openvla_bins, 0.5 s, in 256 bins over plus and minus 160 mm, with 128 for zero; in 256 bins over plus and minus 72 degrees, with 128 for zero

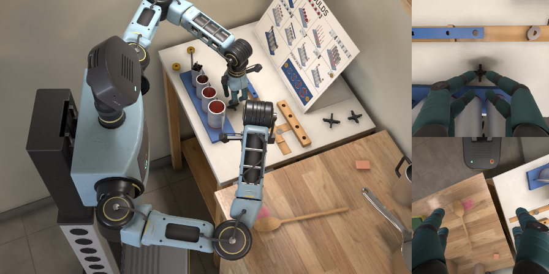R 125 62 1492, 0 53 85, -2 -85 53, 112, tips 19 -66 131, 19 66 131, -19 66 131, -19 -66 131. L 95 -139 1835, -1 53 85, 39 78 -48, 16, tips 19 16 131, 19 -16 131, -19 -16 131, -19 16 131. Base. Camera 1550, 0 -53 -85

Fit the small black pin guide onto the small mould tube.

128 128 128 128 128 128 255 128 128 128 128 128 128 128 128 128 128 128 128 128 130 132 128 128 128 35 128 128 128 128 128 128 128 128 128 128 128 128 128 128 128
